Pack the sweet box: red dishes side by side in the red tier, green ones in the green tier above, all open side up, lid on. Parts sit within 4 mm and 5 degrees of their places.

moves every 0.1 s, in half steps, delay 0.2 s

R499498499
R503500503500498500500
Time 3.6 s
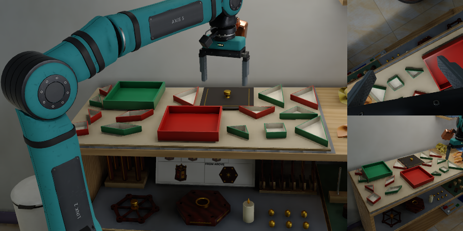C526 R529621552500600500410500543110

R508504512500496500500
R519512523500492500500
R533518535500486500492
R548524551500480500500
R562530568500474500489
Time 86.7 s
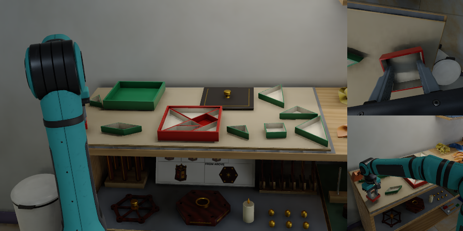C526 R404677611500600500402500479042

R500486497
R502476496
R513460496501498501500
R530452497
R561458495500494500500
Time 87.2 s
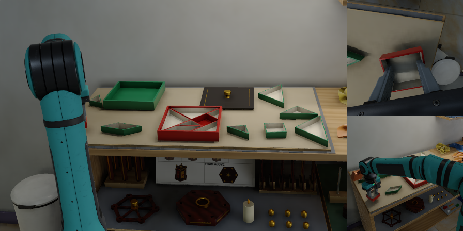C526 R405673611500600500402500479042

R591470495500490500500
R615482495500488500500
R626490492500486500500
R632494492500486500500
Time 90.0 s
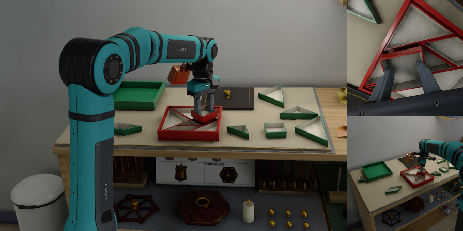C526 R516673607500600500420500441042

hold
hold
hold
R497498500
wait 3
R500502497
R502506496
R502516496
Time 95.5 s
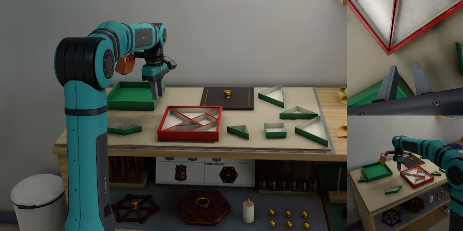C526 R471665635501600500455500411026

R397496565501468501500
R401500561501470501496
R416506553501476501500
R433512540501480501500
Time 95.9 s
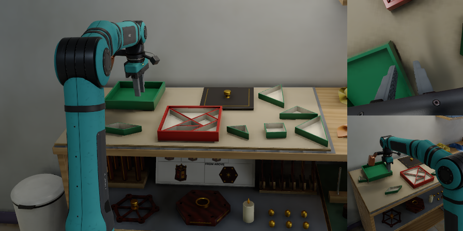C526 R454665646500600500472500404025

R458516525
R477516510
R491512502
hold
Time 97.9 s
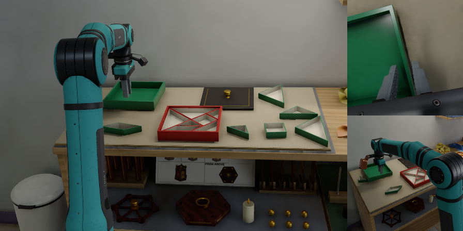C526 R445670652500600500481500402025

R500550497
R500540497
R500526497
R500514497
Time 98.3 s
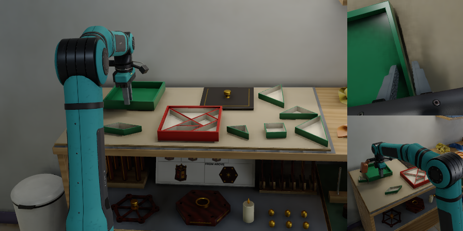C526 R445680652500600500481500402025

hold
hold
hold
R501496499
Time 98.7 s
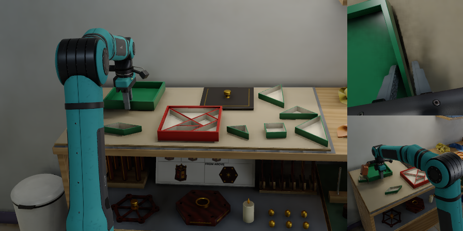C526 R445682652500600500481500402025

hold
R501496499500498500475
hold
hold
R500498497500500500500
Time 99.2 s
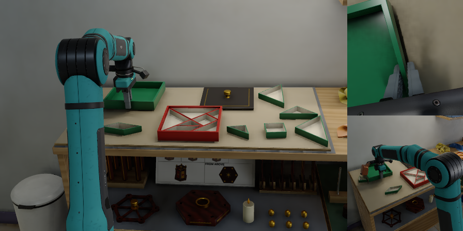C526 R445682652500600500481500402007

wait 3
R500494497
R500490497
R500482497
R501474499
R501466499
R501460499
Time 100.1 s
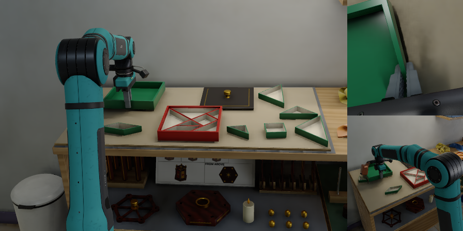C526 R445680652500600499481499402007

R501452499
R501452499506500500500
R501454499
R500458497
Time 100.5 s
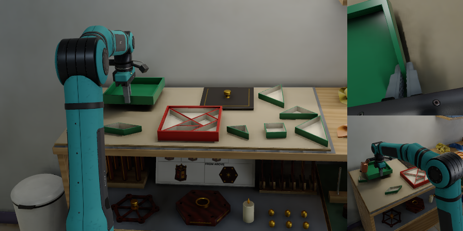C526 R445674652500600499481499402007

R500462497504500499500
R500468497
R501474499
R501482499
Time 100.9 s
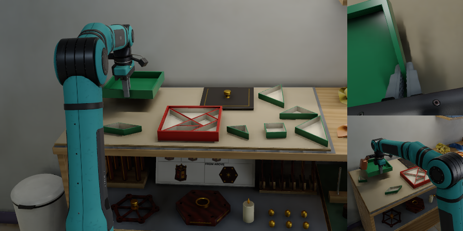C526 R445669652500600500481500402007

hold
hold
hold
R503492494
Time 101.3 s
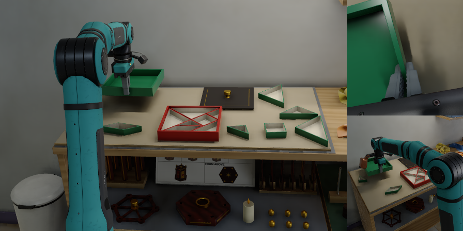C526 R445667652500600500481500402007

R507492490
R513492482
R521492475
R530494464
R537494455
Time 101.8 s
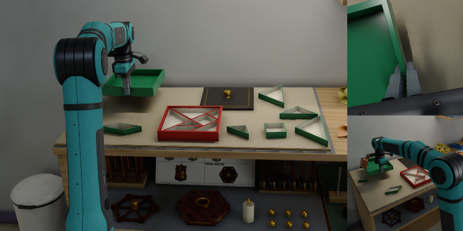C526 R447667650500600500481500402007

R545492445
R551494437504498499500
R559492432
R562494426
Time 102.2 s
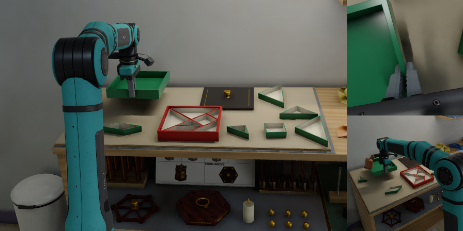C526 R454667642500600500482500402007

R564494425
R564496422
R564496422501498499500
R565498420
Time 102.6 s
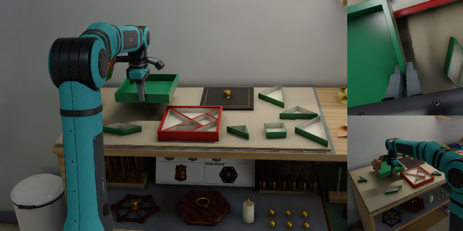C526 R464667630500600501482501402007

R565496420
R565496420503498500500
R564494419
R565494418
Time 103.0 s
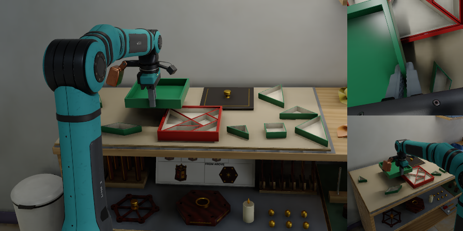C526 R474667617500600500483500401007

R565494418
R567494419
R565494420503498497500
R565494420
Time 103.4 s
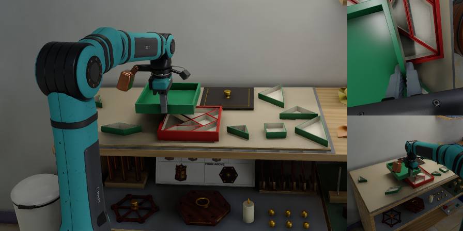C526 R486667602499600500484500401007

R561494425
R556494431
R549498441
R542502451
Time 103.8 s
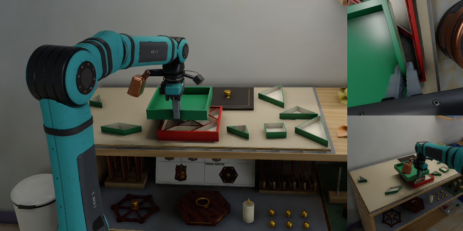C526 R495667591500600501485501401007

R528510463
R519514474
R509514486503498500500
R503512492
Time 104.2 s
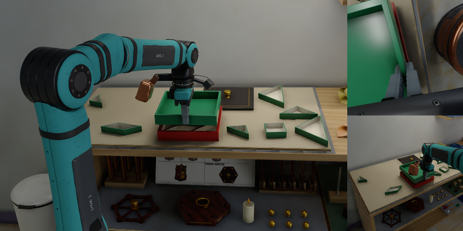C526 R501669584500600501485501401007

hold
hold
hold
hold
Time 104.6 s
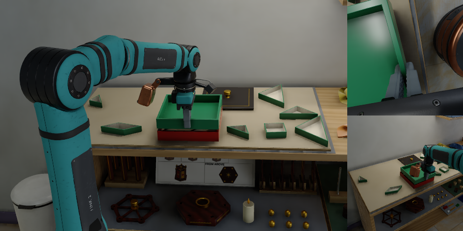C526 R501671583500600500486500401007

hold
hold
R497496503
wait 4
R499496501
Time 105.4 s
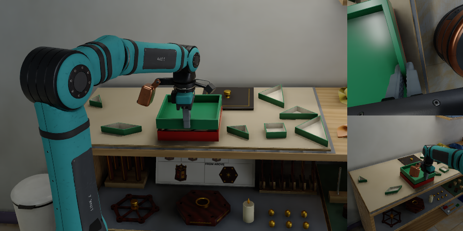C526 R501671584500600500486500401007

R499498501
R500500503
R500500503
R500500503
hold
R499496501
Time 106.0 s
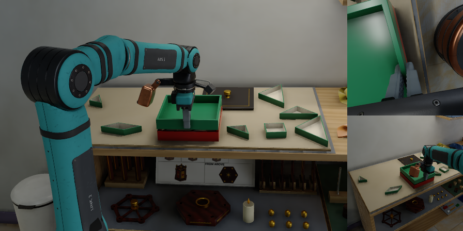C526 R501672584500600500486500401007

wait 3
R500496500503502500500
hold
hold
R500498500
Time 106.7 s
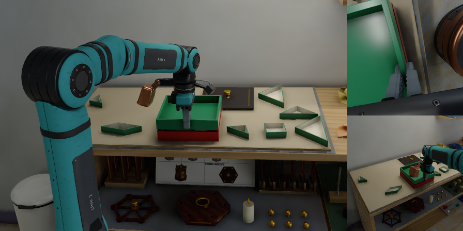C526 R501672585500600500485500401007

hold
R499500499
R499502499
hold
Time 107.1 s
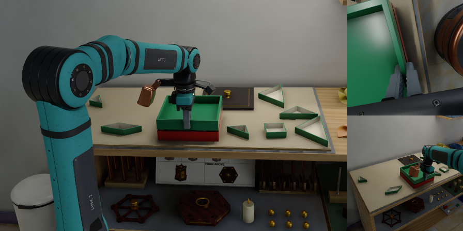C526 R501673585500600500485500401007

R499500499
hold
hold
hold
R500498500
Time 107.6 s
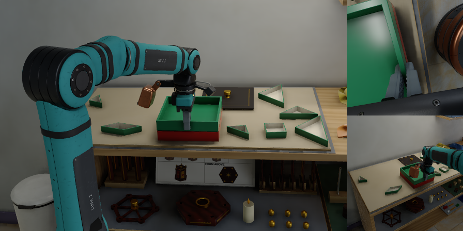C526 R501673585499600501485500401007

hold
R500500500
hold
R499500501501500499500
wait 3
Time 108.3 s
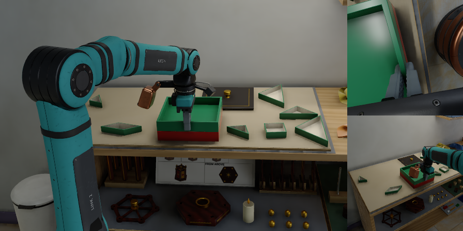C526 R501674585500600500485500401007

hold
R497502500500500500514
R497502500500500500511
hold
R499498499
hold
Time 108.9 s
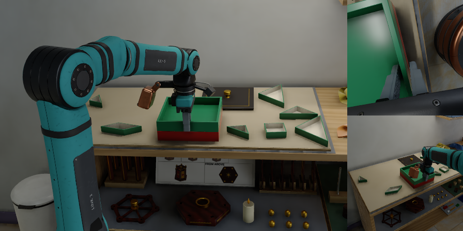C526 R501674585500600500485500401018

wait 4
R500498497
hold
hold
R499488499
R499474499
R499454499
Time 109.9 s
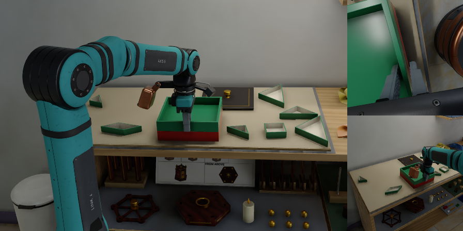C526 R501674585500600500485500401018

R506438497500502500500
R533434494500508500500
R564442490500514500500
R597464490500522500500
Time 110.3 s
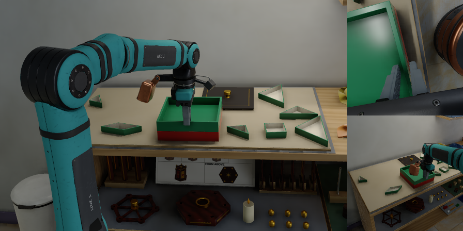C526 R502666584500600500484500401018

R617486488500526500500
R626500486500530500500
R629506484500530500500
R629506484499532499500
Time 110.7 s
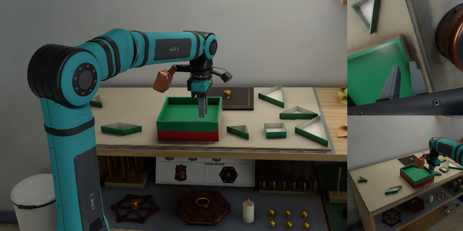C526 R520662583499600500471500404018

R631506485499530499504
R631506488500532497500
R631506488500530497497
R632506490500530497500
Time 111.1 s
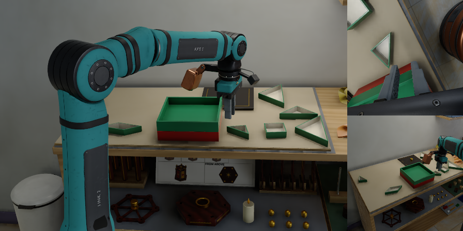C526 R541663581499600500454500411022

R632504490499530499500
R633504488499532499500
R633506488499532499500
R632506487500532497500
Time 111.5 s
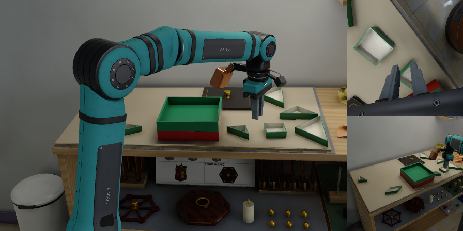C526 R563664579499600500440500420019

R629506487501530499504
R624506486501528499500
R614510487501526499500
R592520491499522499497
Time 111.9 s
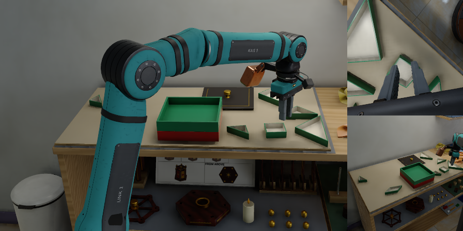C526 R585665577499600500426500432023

R568530494499516499500
R538532497499510499500
R519526496
hold
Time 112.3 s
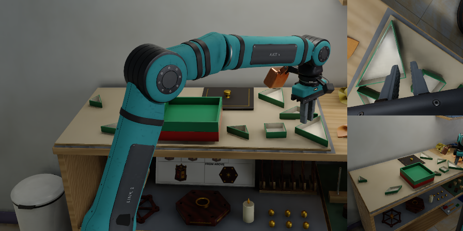C526 R598670576499600500420499440020

hold
hold
R497498500
hold
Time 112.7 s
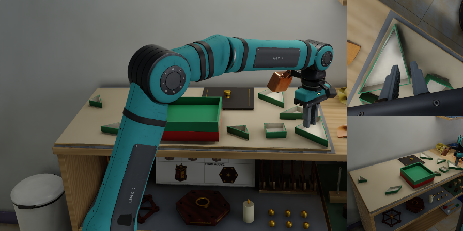C526 R599672576500600500419500441020

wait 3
R496496498
hold
hold
R497496500
hold
hold
R499502501
R497510503
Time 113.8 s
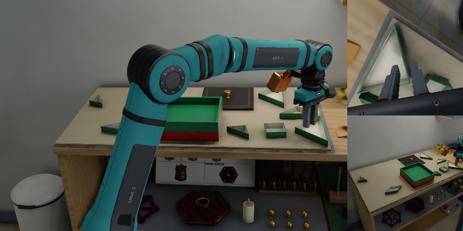C526 R598672576500600500419500441020

R495522507
R494532508
R494538505
R494540503
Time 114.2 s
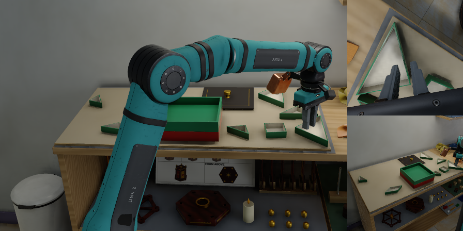C526 R598675577500600500419500441020

R497530500
R497520500
R499510499
hold
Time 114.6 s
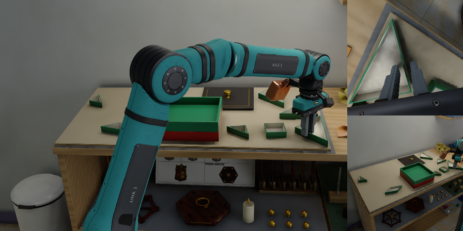C526 R598681577500600500419500441020

hold
hold
R497498500501498499480
hold
hold
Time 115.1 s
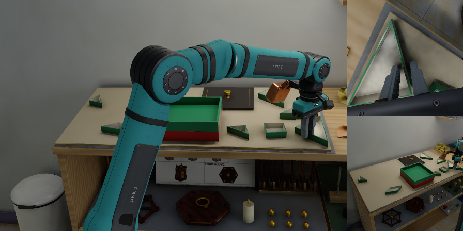C526 R598682577500600500419500441019

R497496500500500500500
hold
hold
R499486499
R499474499
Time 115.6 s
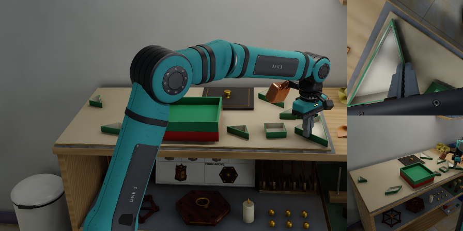C526 R598682577500600500420500440002

R499452499
R499434499
R499408499
R493394501
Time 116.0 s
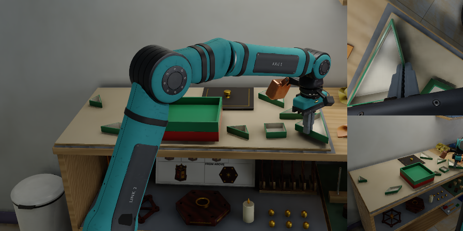C526 R598676577500600500420500440002

R463404510
R429426517
R397454527
R380472529
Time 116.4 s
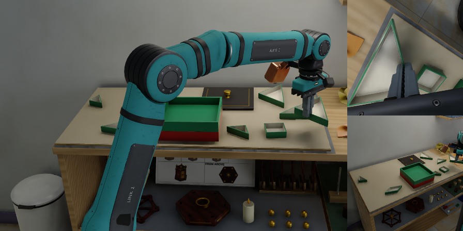C526 R594662578500600500420500440002

R372486529
R369492529
R369496529
R370496528
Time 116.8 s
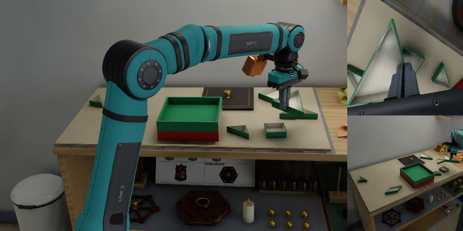C526 R571659584500600500420500440002

R370498528
R369498529
R367500533
R367498533
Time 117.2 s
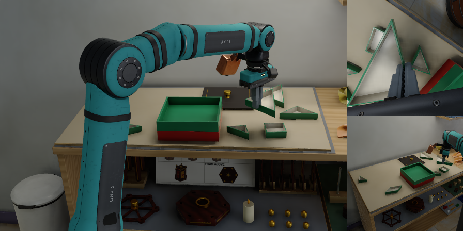C526 R553659588500600500420500441002

R369498532
R369496529
R374496526
R383498524
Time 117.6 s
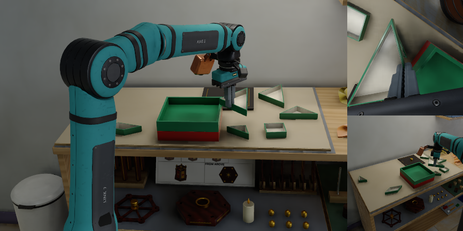C526 R529659594500600500420500440002

R402504520
R423512517
R453516511
R477518505
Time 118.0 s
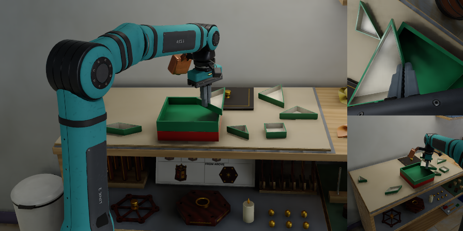C526 R515660598500600500420500440002

R493512501
hold
hold
hold
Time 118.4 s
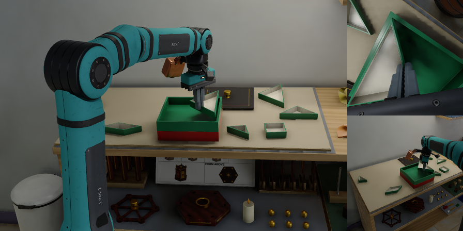C526 R512662599500600500420500441002

hold
hold
hold
R501498499
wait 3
R500502497
R501506499500502500500
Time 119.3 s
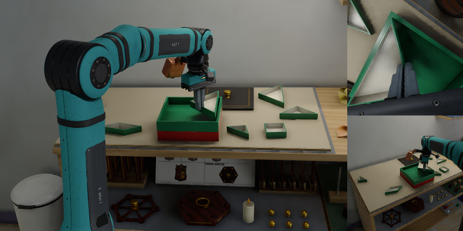C526 R512663599500600500420500440002

R501516499
R501524499
R500528497
R499528499
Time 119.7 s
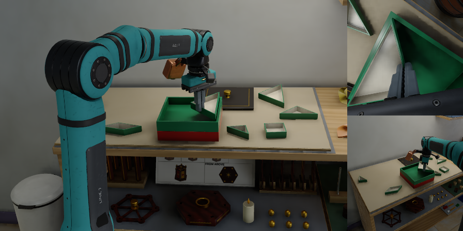C526 R513666599500600500419500441002

R499526499
R499520499
hold
hold
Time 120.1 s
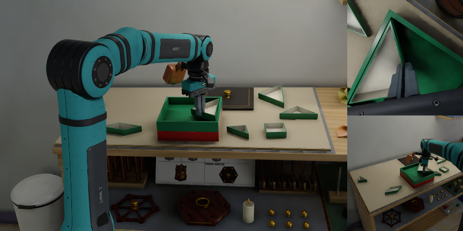C526 R513669599500600500419500441002

hold
R499496499
R499494499
R499494501
R497494503
hold
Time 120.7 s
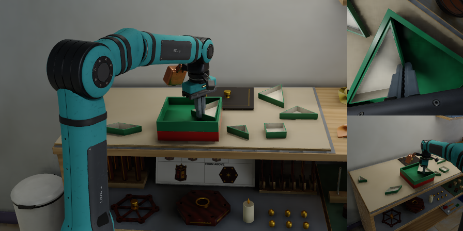C526 R513670599500600500419500441002

hold
R500496500503500500500
R500498500504500502500
R500500500507500505500
